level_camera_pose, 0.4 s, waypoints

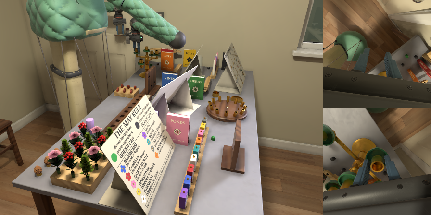R -199 538 2006, 1 100 0, -76 1 65, 35. L -367 459 2285, 1 100 0, 96 -1 28, 36. Base. Camera 750, 0 47 88, 100 0 0
R450635751501600500424501565035 L408615821501600500596499528036 B500500500

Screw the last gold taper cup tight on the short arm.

R450634752500600500403500475035 L408615821500600500596500528036
